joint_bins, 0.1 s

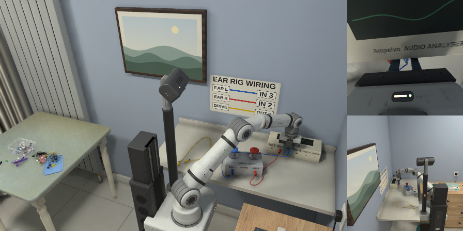R joints -51 45 63 0 72 -38, 483 524 44, 0 0 -100, 100 -2 0, 28. Torso joints 367. Base. Camera 467 -901 1144, -37 76 -53, 91 40 -6

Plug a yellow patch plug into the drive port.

128 127 127 128 130 128 64 128 128 128 128
